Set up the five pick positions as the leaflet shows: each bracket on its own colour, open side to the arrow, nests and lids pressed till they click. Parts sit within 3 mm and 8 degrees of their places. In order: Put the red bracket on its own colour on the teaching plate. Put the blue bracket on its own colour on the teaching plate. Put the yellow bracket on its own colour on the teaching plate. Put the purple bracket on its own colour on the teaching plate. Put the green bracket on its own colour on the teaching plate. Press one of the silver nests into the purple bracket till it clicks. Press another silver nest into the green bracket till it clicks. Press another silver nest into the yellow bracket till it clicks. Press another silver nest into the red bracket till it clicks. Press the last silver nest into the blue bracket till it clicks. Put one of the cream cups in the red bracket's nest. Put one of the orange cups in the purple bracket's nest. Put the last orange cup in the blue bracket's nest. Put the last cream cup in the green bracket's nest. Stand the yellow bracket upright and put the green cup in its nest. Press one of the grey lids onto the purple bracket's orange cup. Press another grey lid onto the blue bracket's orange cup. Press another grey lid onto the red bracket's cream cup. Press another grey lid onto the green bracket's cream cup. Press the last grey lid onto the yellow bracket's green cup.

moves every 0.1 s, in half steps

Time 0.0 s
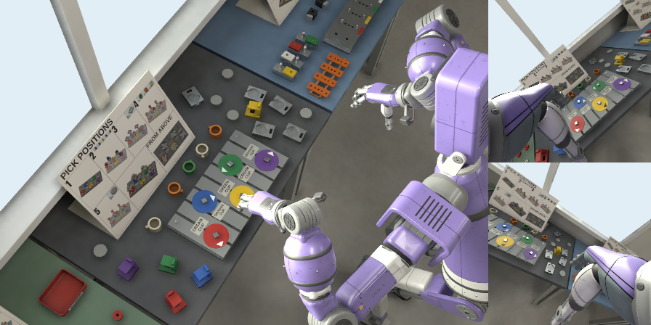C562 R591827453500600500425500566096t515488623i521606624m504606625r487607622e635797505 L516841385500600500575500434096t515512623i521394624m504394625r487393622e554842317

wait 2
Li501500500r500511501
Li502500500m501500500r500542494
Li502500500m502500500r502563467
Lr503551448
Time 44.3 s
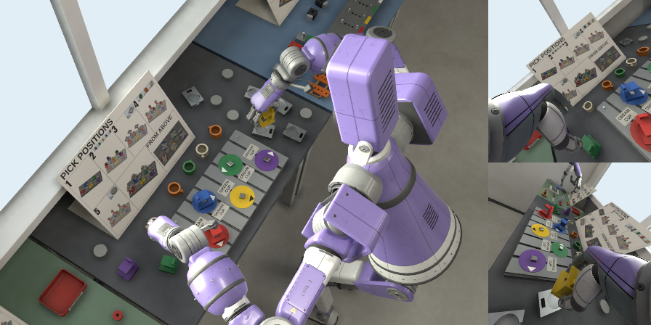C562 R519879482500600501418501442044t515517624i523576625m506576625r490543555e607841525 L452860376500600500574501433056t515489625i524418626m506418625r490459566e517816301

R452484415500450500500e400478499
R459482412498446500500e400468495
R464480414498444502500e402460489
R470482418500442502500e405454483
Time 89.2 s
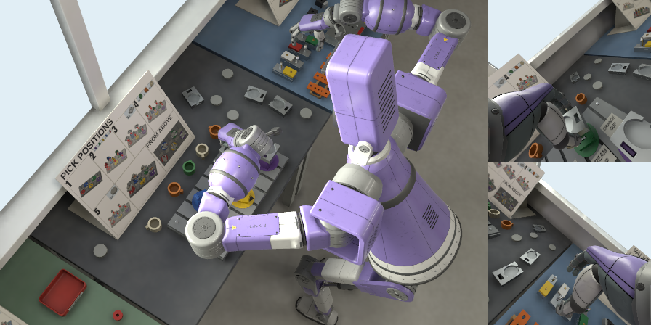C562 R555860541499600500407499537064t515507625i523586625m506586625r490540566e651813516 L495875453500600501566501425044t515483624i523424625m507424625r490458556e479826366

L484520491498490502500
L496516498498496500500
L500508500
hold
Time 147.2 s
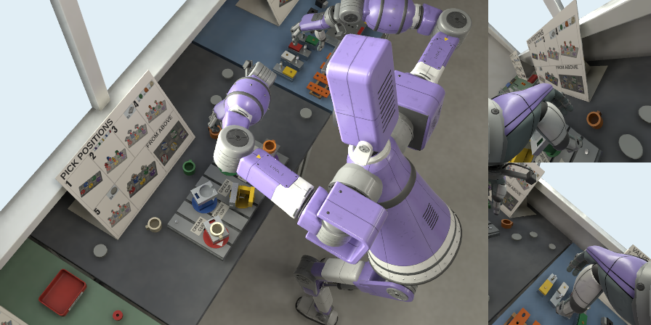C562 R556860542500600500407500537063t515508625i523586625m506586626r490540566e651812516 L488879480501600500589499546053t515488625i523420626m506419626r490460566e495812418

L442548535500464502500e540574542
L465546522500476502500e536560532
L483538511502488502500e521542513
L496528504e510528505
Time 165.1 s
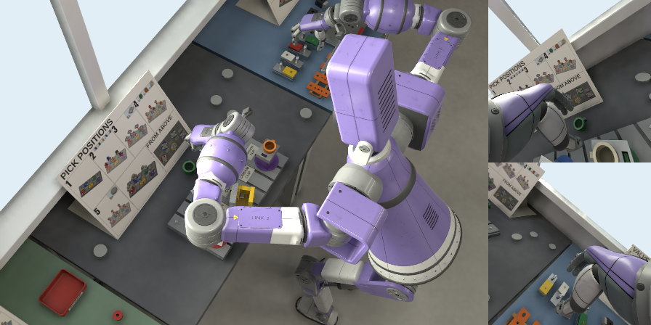C562 R556860542500600500407500537063t515508625i523586625m506586626r490540566e651812516 L472868450501600500593499463053t515488624i524419626m507420625r490460565e478812368

L398520501500496502500r500500501e501510490
L434552501500496502500e500526498
L472576499e500536500
L494580498
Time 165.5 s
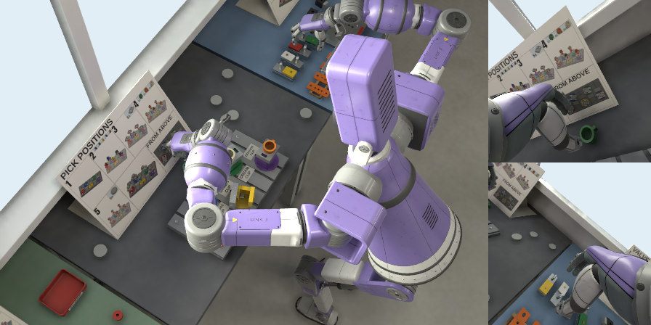C562 R556860542500600500407500537063t515508625i523586625m506586626r490540566e651812516 L460880450500600499594499465053t515487624i524419626m507420625r490460566e478817367

L500562500
L500544500
L500530500
L502516500
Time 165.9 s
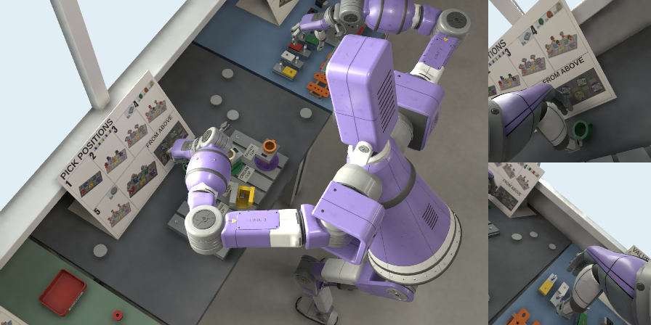C562 R556860542500600500407500537063t515508625i523586625m506586626r490540566e651812516 L460889450500600499594500465053t515487624i524419626m507420625r490460566e479823368

L502508500
L502504500
hold
hold
hold
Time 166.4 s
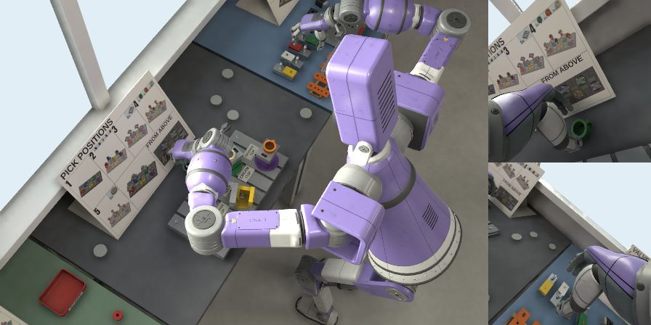C562 R556860542500600500407500537063t515508625i523586625m506586626r490540566e651812516 L461890450500600499594500465053t515487624i524419626m507420625r490460566e479823368

L500514500
L498530500
L498536500
L498534500502500500500e502512502
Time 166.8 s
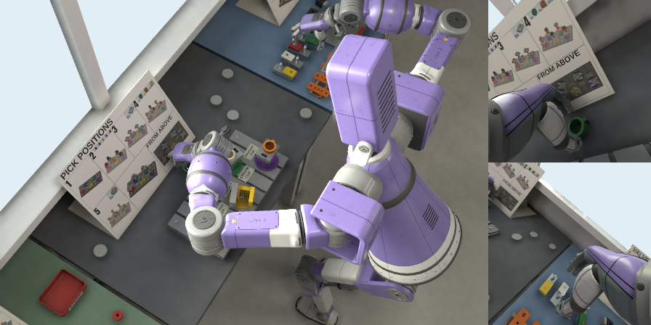C562 R556860542500600500407500537063t515508625i523586625m506586626r490540566e651812516 L460895450500600499594500465053t515487624i524419626m507420625r490460566e479826369

L500522500
L500514498
hold
L500502500
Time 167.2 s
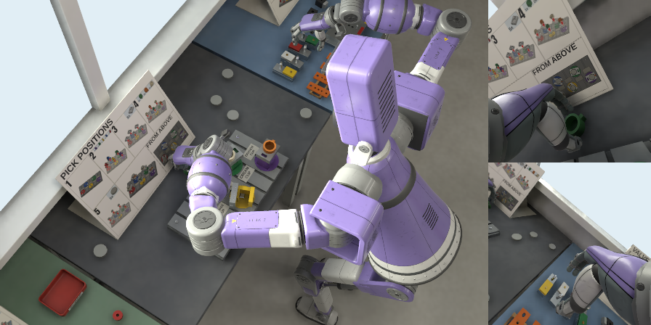C562 R556860542500600500407500537063t515508625i523586625m506586626r490540566e651812516 L460898450500600500594500465053t515487624i524419626m507420625r490460566e479827369

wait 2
L500502500t500495500i500505500m500505500
hold
L500502498t500495500i500505500m500505500
Lt500496500i500506500m500505500
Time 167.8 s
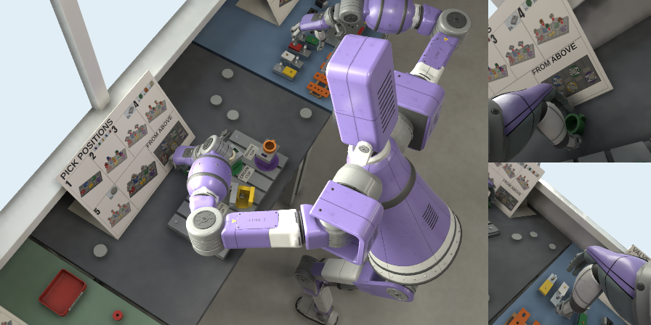C562 R556860542500600500407500537063t515508625i523586625m506586626r490540566e651812516 L460899450500600500594500465045t515484624i524424626m507424625r490460566e479827369

Lt500496500i500506500m500505500
Lt500496500i500506500m500505500
Lt500496500i500506500m500505500
Lt500501500i500501500m500505500
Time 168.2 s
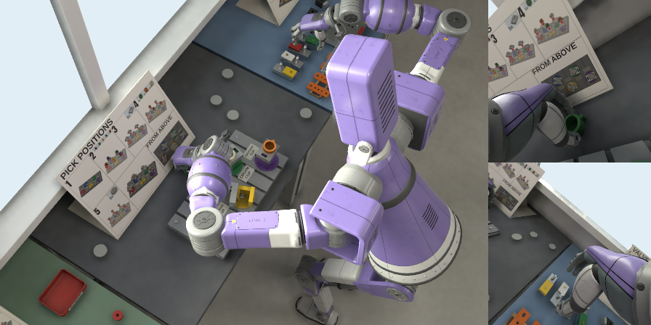C562 R556860542500600500407500537063t515508625i523586625m506586626r490540566e651812516 L461899450500600500594500465035t515480625i524430626m507430625r490460566e479828369

Lt500494499i499504499m500502499
Lt501480495i499509497m499507497r500500498
Lt503467490i498515495m499512495r500500497
Lt503465488i498517495m499514494
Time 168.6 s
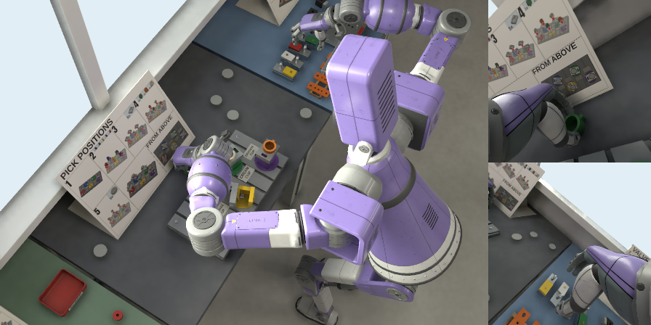C562 R556860542500600500407500537063t515508625i523586625m506586626r490540566e651812516 L460899450500600500594500465032t515478624i524432625m506431625r490459564e479828369

L500498502i498518495m500515494r500500497
L500488502m500516494r500500497
L500474502
L498456500r500500497
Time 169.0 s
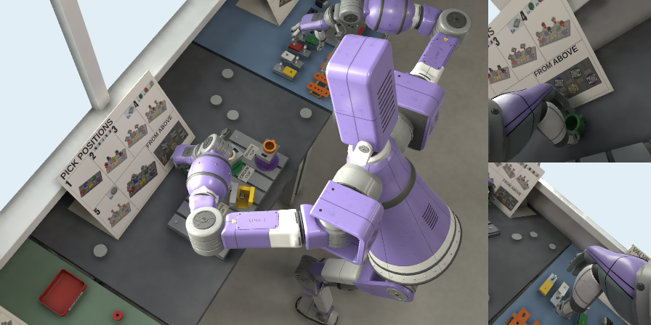C562 R556860542500600500407500537063t515508625i523586625m506586626r490540566e651812516 L460896450500600500594500465030t515477624i525432625m506431625r490459560e479826368

L498440498
L498420498e496456492
L504408496498504500500t504467489i496518494r500499498e497448488
L518412491500518500500e500454468
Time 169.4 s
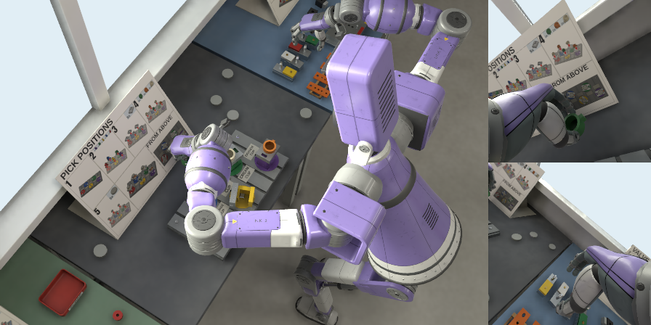C562 R556860542500600500407500537063t515508625i523586625m506586626r490540566e651812516 L460880450499600500593501464031t515477624i525432625m506431625r490459558e478818366

L535430482502534498500e503466444
L552452471504552498500r500499499e510476426
L562476461504564496500e517490413
L564490459504570496500e523498411
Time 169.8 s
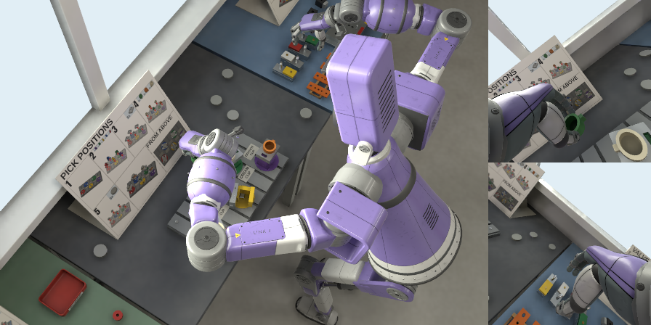C562 R556860542500600500407500537063t515508625i523586625m506586626r490540566e651812516 L470869444501600502576501435031t515477624i524432625m506431625r490458556e480813352

Re498504498 L564498459504572496500e526500419
L564498463504570494500
L566500461502570494500
L566496461502572494500
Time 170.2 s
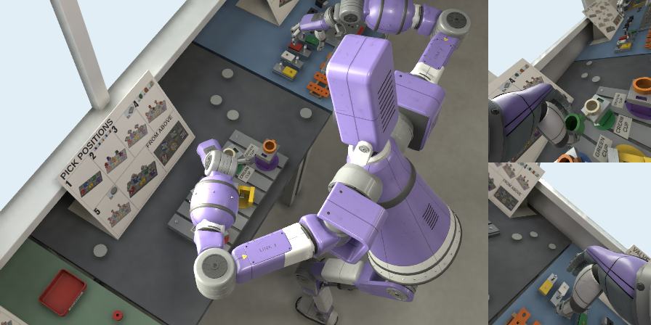C562 R556860542500600500407500537063t515508625i523586625m506586626r490540566e651813516 L484868436505600503533501406031t515477624i524432625m506431625r490458556e485813336

L564500459502570494500
L564502461502570492500
L564506465500570492500
L555510473500560494500
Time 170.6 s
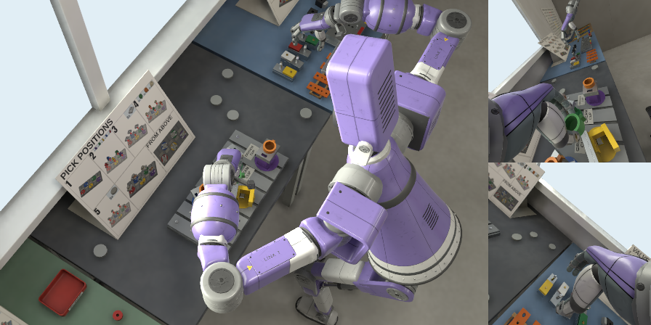C562 R556860541500600500407500537063t515508625i523586625m506586626r490540566e651813516 L498868427509600501483502402031t515477624i524432625m506431625r490458556e489814330

L543514478500546494500e498504506
L527518485498530496500
L514520493498514498500
L506516498
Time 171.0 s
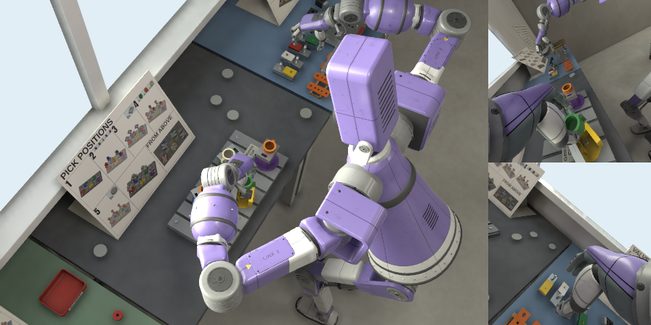C562 R556860542500600500407500537063t515508625i523586625m506586626r490540566e651813516 L505872424511599498460503408031t515477624i524432625m506431625r490458556e488815331

L500508500
L498504500
hold
hold
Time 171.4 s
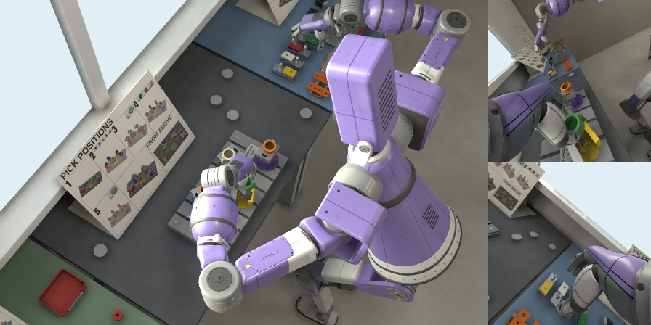C562 R556860542500600500407500537063t515508625i523586625m506586626r490540566e651813516 L505873424512599498460503408031t515477624i524432625m506431625r490458556e488816331

hold
L500502498500500498500
L498506498498500496500
L496508498498500496500
L498508500
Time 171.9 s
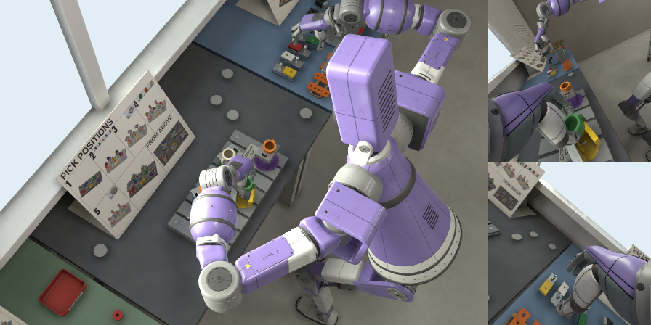C562 R556860542500600500407500537063t515508625i523586625m506586626r490540566e651813516 L505874424514599497460503408031t515477624i524432625m506431625r490458556e488816331

L496508500
L496508500
L496508500500500502500
L498508500502500506500
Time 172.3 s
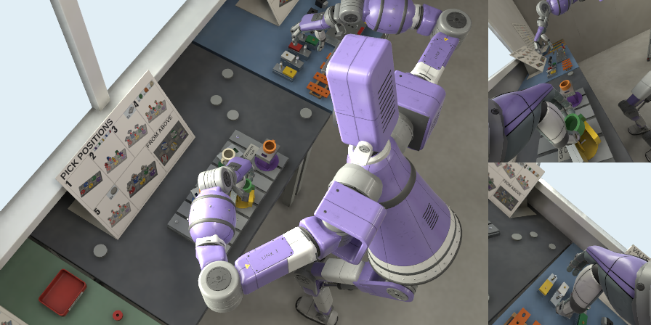C562 R556860542500600500407500537063t515508625i523586625m506586626r490540566e651813516 L504875424514599497460503408031t515477624i524432625m506431625r490458556e488817332

L502508498503500510500
L506508498503500514500
L508508498501500514500
L506508500501500510500
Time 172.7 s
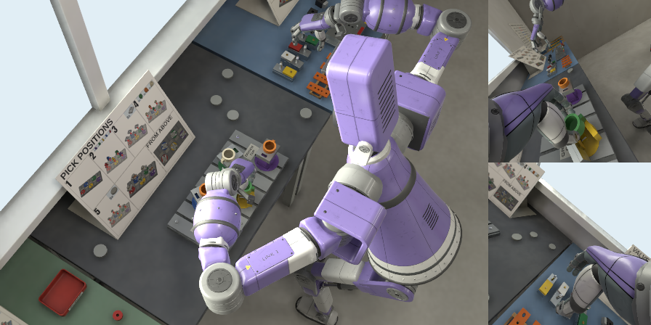C562 R556860542500600500407500537063t515508625i523586625m506586626r490540566e651813516 L504877423505600499460501409031t515477624i524432625m506431625r490458556e488817330

L504506500502500506500
hold
hold
hold
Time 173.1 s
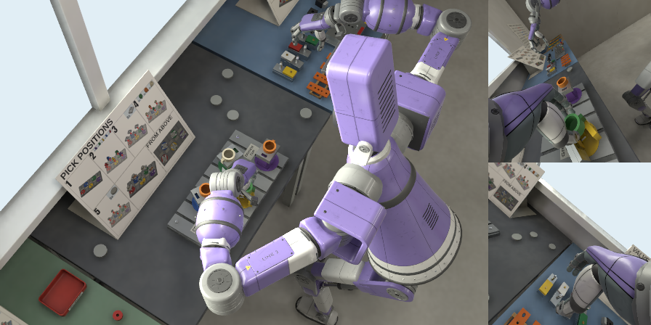C562 R556860542500600500407500537063t515508625i523586625m506586626r490540566e651813516 L505878423502600499460500409031t515477624i524432625m506431625r490458556e489817330

R493502486500494500500t500494500i500506500m500506500 L498488500
R484504469498488500500t500491500i500508500m500508500 L496476496500498500500
R474506453496480500500 L483468483500494500500
R465508436496474500500 L468464464500490500500
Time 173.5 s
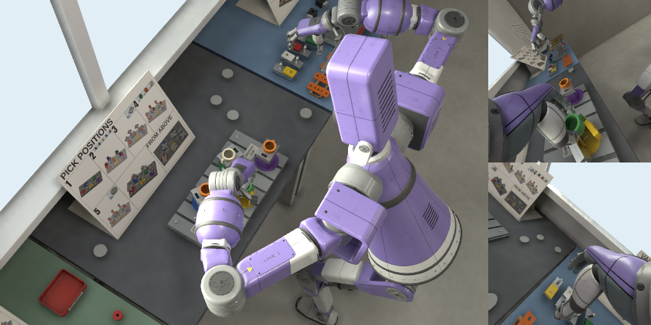C562 R553861536500600498404500529078t515500625i523593625m506593626r490540566e649813517 L503874422502600499461500408031t515477624i524432625m506431625r490458556e490816328

R456510416496466502500i500501500 L445466443500484500500
R449512401494460502500 L426470428500480500500
R445514399494456500500 L416476420500476502500
R443512399494456498500 L412482417500476502500
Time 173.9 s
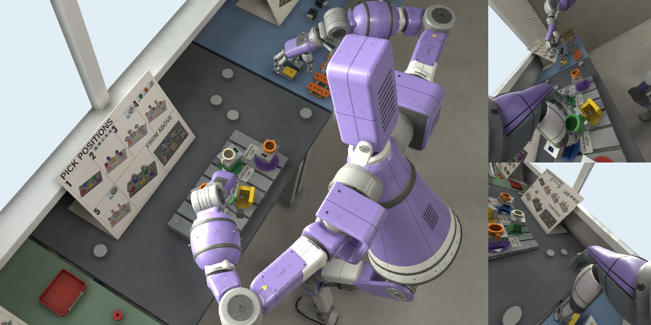C562 R542863516501600495400501501080t515499625i523594625m506594626r490540566e640815522 L489867408501600500475501403031t515477624i524432625m506431625r490458556e500815314

R443508403494456498500 L416484420498476502500
R443508399494456500500e414512528 L416484420498476502500
R445508401494458500500e407512521 L416484422500476502500
R445504401494456498500e399514517 L418484422500476502500
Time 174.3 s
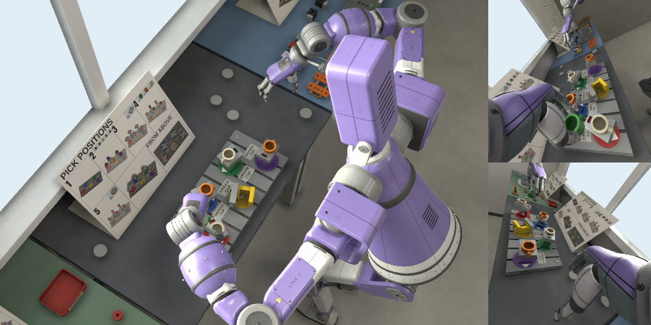C562 R530865494504600492405501469080t515499625i523594625m506594626r490540566e622818528 L471864390500600500493500400031t515477624i524432625m506431625r490458556e509815307

R445508399494456496500e391518510 L429484432498480502500
R445514395494456496500e382520500 L445488445498484500500
R445514395494456498500e380520490 L464490464500490500500
R445512397496458498500e379516480 L477494477500494502500
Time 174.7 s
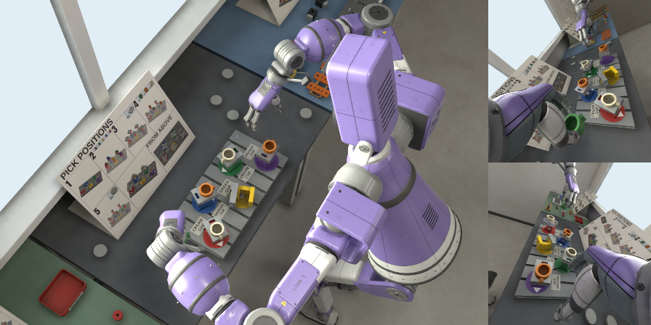C562 R519867472510599491420502440080t515499625i523594625m506594626r490540566e597822528 L458861378500600501505501400031t515477624i524432625m506431625r490458556e511814305

R443510399496458496500 L487498487498496502500
R443508405496458496500 L492500494
R443510403496456496500 L496500498
R445510401496456496500e385512432
